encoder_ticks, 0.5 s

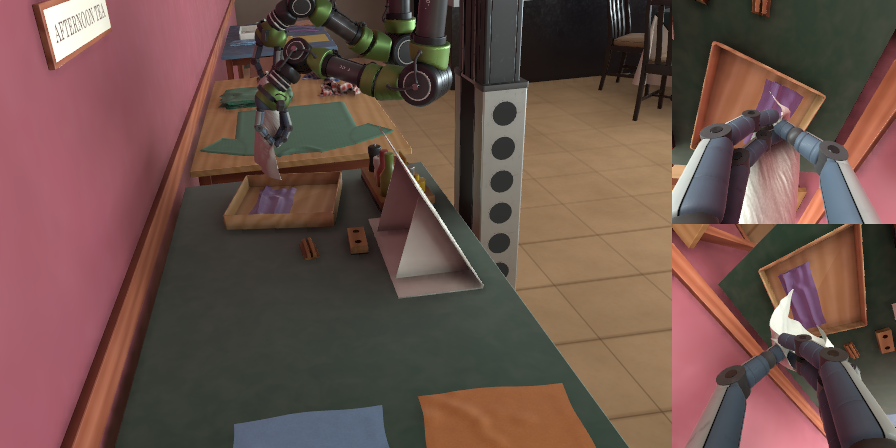R joints -19 -7 133 -31 -82 -139, 475 -154 377, 25 2 -97, -86 46 -21, 0, tips 0 -4 146, 12 2 146, -12 4 148. L joints -37 -1 105 -34 -70 -131, 477 7 242, 14 0 -99, 98 16 14, 0, tips 0 -2 143, 12 -14 144, -12 -4 147. Torso joints 840. Base. Camera 460 1632 743, -8 -90 -42, -99 12 -7
1833,1973,3563,1699,1111,463,0,0,-4,146,12,2,146,-12,4,148,1623,2034,3247,1657,1252,558,0,0,-2,143,12,-14,144,-12,-4,147,840,0,0,2048

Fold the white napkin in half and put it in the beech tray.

1834,1973,3563,1700,1111,463,0,0,16,134,12,-12,139,-12,-15,138,1623,2034,3247,1657,1252,558,45,0,31,145,12,-31,147,-12,-30,147,840,0,0,2048
